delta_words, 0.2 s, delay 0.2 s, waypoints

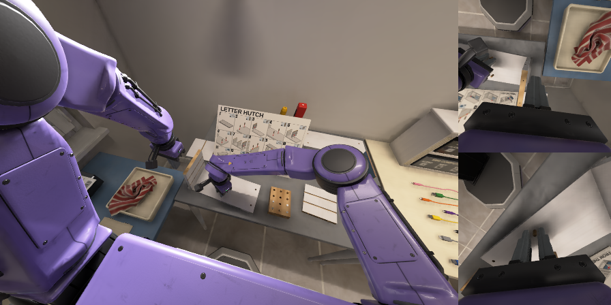R -37 654 285, 0 100 0, -64 0 77, 18. L -204 489 324, 0 100 1, -94 -1 35, 0. Base. Head 14 52. Camera 698, 0 79 61, 100 0 0

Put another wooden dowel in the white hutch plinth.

R right 2 up 14 near 4 tipaway 0 close 18 L down 1 away 1 tipaway 0 B499500501
